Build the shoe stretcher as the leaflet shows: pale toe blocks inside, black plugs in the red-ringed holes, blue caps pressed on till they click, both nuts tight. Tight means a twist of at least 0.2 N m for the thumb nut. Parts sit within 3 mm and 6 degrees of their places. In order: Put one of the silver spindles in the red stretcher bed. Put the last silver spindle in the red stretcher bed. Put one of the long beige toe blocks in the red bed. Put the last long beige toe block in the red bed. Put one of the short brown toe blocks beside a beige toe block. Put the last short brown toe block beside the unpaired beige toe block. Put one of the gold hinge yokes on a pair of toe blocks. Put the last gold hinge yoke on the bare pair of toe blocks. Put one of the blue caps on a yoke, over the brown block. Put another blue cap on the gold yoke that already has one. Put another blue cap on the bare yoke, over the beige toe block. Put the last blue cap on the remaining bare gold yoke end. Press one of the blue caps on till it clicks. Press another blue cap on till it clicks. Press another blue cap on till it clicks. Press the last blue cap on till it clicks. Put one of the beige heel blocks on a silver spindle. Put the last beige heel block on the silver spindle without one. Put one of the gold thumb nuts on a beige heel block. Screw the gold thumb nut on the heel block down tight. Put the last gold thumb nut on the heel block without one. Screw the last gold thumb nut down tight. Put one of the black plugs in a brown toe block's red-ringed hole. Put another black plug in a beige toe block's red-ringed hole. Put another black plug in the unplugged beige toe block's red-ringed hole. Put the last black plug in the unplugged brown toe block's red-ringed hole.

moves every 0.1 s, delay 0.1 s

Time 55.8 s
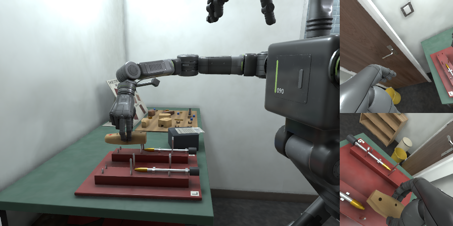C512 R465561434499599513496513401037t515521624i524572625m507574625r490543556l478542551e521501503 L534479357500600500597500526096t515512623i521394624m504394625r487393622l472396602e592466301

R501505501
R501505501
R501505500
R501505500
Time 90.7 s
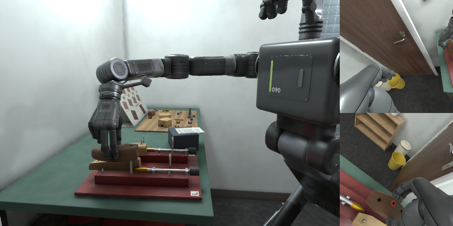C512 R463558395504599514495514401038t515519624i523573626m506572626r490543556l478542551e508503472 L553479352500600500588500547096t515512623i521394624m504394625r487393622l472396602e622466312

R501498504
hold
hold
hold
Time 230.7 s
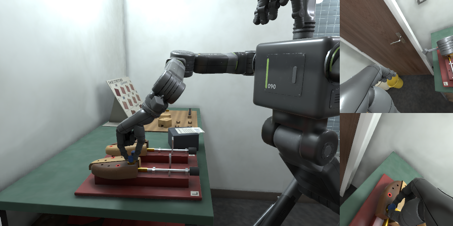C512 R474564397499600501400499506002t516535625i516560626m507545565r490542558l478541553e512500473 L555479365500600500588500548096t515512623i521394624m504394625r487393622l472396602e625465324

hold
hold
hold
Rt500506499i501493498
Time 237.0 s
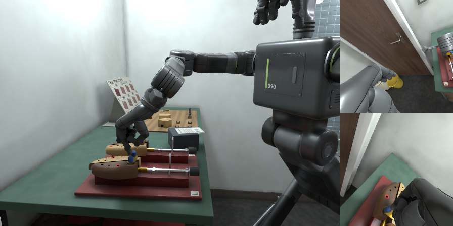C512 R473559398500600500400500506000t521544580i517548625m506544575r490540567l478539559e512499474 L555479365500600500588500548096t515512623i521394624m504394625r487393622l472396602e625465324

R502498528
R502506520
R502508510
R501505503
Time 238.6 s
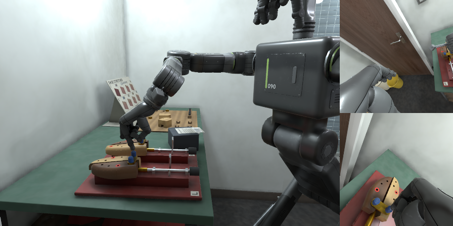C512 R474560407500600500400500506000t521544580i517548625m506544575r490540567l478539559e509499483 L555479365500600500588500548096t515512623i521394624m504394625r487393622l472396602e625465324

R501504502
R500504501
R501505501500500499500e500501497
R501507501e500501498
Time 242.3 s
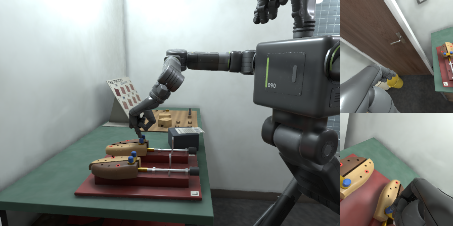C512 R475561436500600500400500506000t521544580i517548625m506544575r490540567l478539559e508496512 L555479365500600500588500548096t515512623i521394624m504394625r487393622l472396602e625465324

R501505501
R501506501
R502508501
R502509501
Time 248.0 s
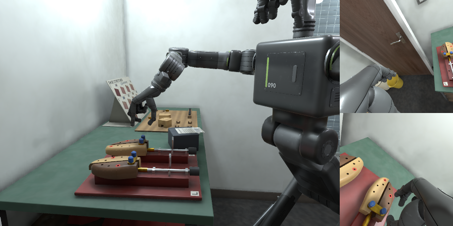C512 R476552446500600500400500506058t516510624i519592628m505575622r490540567l478539559e511493523 L555479365500600500588500548096t515512623i521394624m504394625r487393622l472396602e625465324

Rt499487498m501520500
Rt500495499
hold
Rm500502500
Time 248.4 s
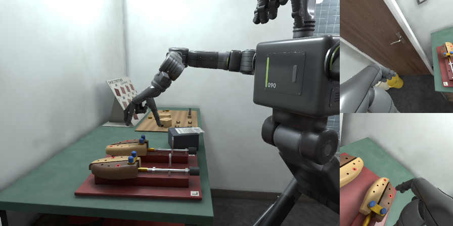C512 R476552446500600500400500506096t515488623i523602626m506605625r490540567l478539560e511493523 L555479365500600500588500548096t515512623i521394624m504394625r487393622l472396602e625465324

R501499502t500502501i500501500m500498500e499504501 Le498505501
R502499513500496500500t500507501i500495500m500492500
R504500529500491500500t500511501i500491500m500488500
R505498546500486500500t500514501i501490499m500488500
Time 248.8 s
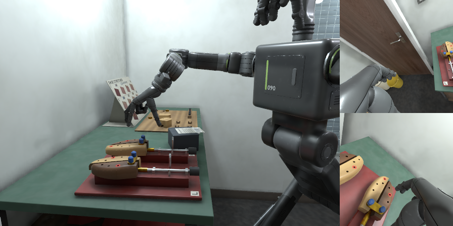C512 R477553448500600500400500503094t515491624i523598626m506601625r490540567l478539560e511494525 L555479365500600500588500548096t515512623i521394624m504394625r487393622l472396602e625466325

R508502557500482500500i501498499m500495500
R508503561500481500500i500497500m500495500
R508503562500480500500t500495499m500498500
R508503560500481500500t500499500i500494500m500495500r500500498l501501499
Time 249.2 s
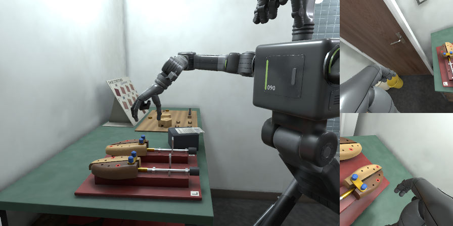C512 R479553470500600500402500479073t515504625i524592625m506591625r490540567l478539560e522497549 L556479365500600500588500548096t515512623i521394624m504394625r487393622l472396602e625466325

R508503560500481500500t500499500i500501500m501500500r500500499l501500500
R508503560500480499500t500506500i500499500m500498500r500500499l501500499
R507502561500480499500t500507500r500500497l500500497
R507502560500480500500l501500497
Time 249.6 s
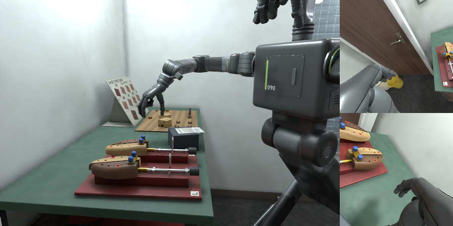C512 R482555494500600500411500454070t515504625i524589626m506589625r490540565l479539559e544500570 L556479365500600500588500548096t515512623i521394624m504394625r487393622l472396602e625466325

R507502560500480500500t500498499i500501500m500501500r500500501l500500502
R507503560500480500500r500500502l500500502e541507515
R507503560501480500500l500500502e534508511 Le499502500
R507503560501479500500t500499500r500500501l500500501e527507506
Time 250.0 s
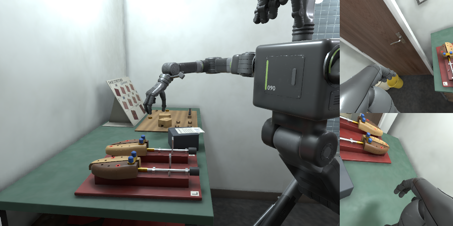C512 R484556518500600500426500432070t515504624i524590626m506589625r490540565l478539559e563502579 L556479366500600500588500548096t515512623i521394624m504394625r487393622l472396602e625466325

R507502559500479500500e519505503
R507503559500480500500e511505502
R507503560500480500500e506504501
R507503559501480500500e497503499
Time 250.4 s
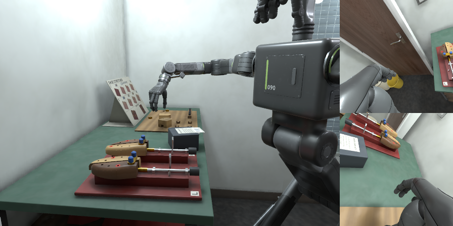C512 R487557543500600500447500415071t515504624i524590626m506590625r490540566l478539560e572505581 L556479366500600500588500548096t515512623i521394624m504394625r487393622l472396602e625466325

R507503560501479500500
R507503559501479500500
R506504558501480499500
R506509557501481499500
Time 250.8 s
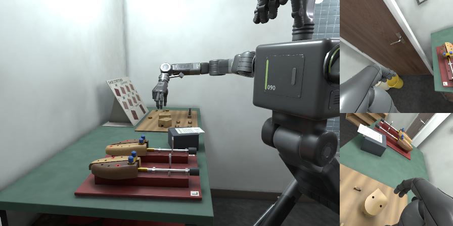C512 R490559567499600499472499404071t515504624i524590626m506590625r490540566l478539560e569505580 L556479366500600500588500548096t515512623i521394624m504394625r487393622l472396602e625466325

R506515555501481499500
R505520541501485500500
R502523526502491500500
R501518511502496499500
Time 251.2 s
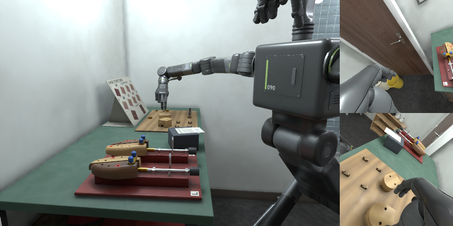C512 R492565586499600499494499400071t515504624i524590626m506590625r490540566l478539560e556503576 L556479366500600500588500548096t515512623i521394624m504394625r487393622l472396602e625466325

hold
hold
R500499499
hold
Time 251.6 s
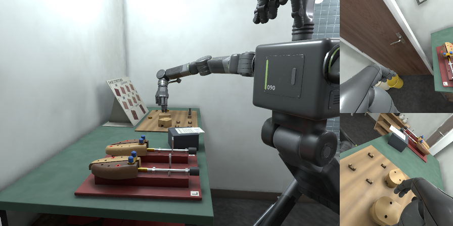C512 R492569588500600500496500400071t515504624i524590626m506590625r490540566l478539560e551503574 L556479366500600500588500548096t515512623i521394624m504394625r487393622l472396602e625466325

hold
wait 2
R500499497
hold
R500499497
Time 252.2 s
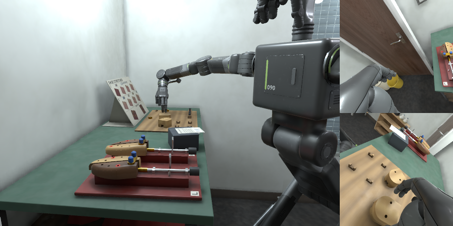C512 R492569588500600500496500400071t515504624i524590626m506590625r490540566l478539560e551503574 L556479366500600500588500548096t515512623i521394624m504394625r487393622l472396602e625466325

hold
hold
hold
R499510499500499501500
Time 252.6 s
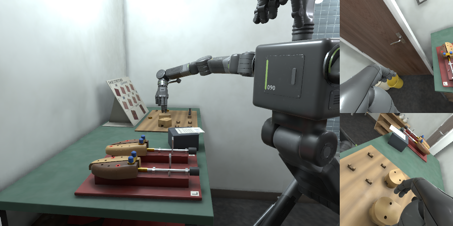C512 R492569588500600500496500400071t515504624i524590626m506590625r490540566l478539560e551503574 L556479366500600500588500548096t515512623i521394624m504394625r487393622l472396602e625466325

R499522499499499501500
R499526499
R499521499
R500512499
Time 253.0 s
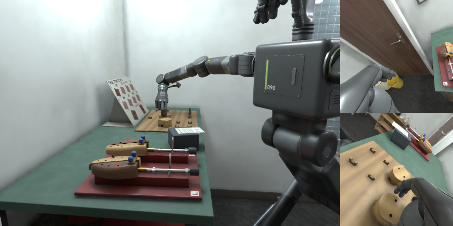C512 R491577588500600499497499400071t515504624i524590626m506590625r490540566l478539560e547504571 L556479366500600500588500548096t515512623i521394624m504394625r487393622l472396602e625466325

hold
hold
hold
hold
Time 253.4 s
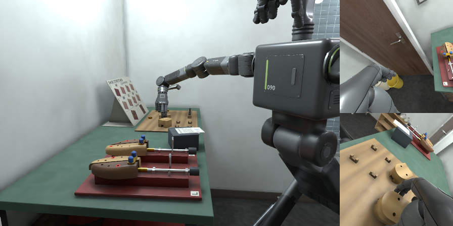C512 R491579588499600499497499400071t515504624i524590626m506590625r490540566l478539560e546505570 L556479366500600500588500548096t515512623i521394624m504394625r487393622l472396602e625466325

Rt500505500i500496500m500495500
hold
Rt500505500i500496500m500495500
Rt500505500i500496500m500495500
Ri500496500m500495500
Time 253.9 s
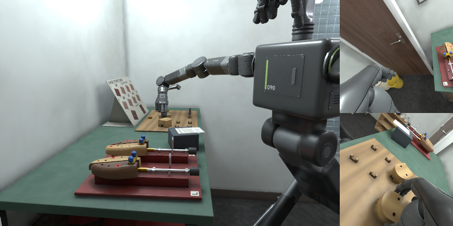C512 R491579588499600499497499400062t515508624i524586626m506585625r490540566l478539560e546505570 L556479366500600500588500548096t515512623i521394624m504394625r487393622l472396602e625466325

Rt500504500i500495500m500495500
Rt500499500i500495500m500501500
Rt499500500i500500499m500499500
Rt500510500i500497500m500495499r500500499l501500499
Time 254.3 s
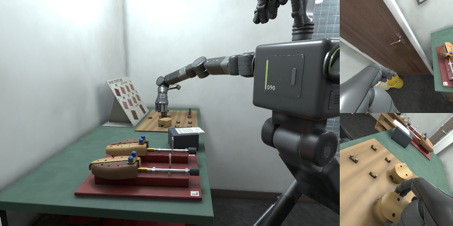C512 R491579588499600499497499400057t515510624i524582626m506582626r490540566l478539560e546505570 L556479366500600500588500548096t515512623i521394624m504394625r487393622l472396602e625466325

Rt501520498i499493499m500491498r500500497l501500497
Rt502525496i499489499m500489497
Rm500489497r500500497
R500498498t501524496i499488499m500487497r500500497l501501497
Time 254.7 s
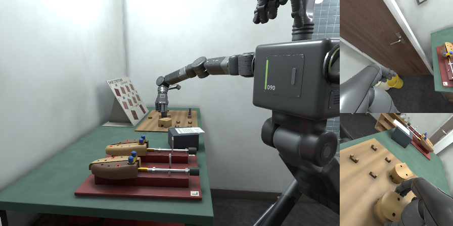C512 R491579588499600499497499400054t515513624i523581625m506581625r490540563l479539557e546505570 L556479366500600500588500548096t515512623i521394624m504394625r487393622l472396602e625466325

hold
R500495498r500500497
R500492499r500501497l500500498
R500483499
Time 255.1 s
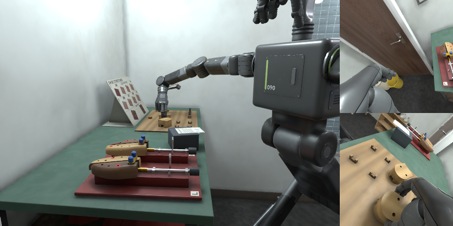C512 R491579587499600499497499400054t515513624i523581625m507581625r490540560l479540554e546505571 L556479366500600500588500548096t515512623i521394624m504394625r487393622l472396602e625466325

R500470499r500501497l500500498
R500456496
R501446493
R502447482t502524496r500501499l500501499
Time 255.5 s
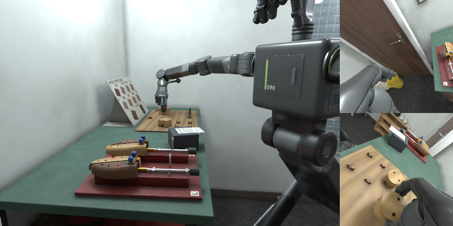C512 R491566587499600499497499400054t515513624i523581625m507581625r490541557l479540552e551503574 L556479366500600500588500548096t515512623i521394624m504394625r487393622l472396602e625466325

R502455466
R502469450
R502483441r499501499l500501500
R502494438
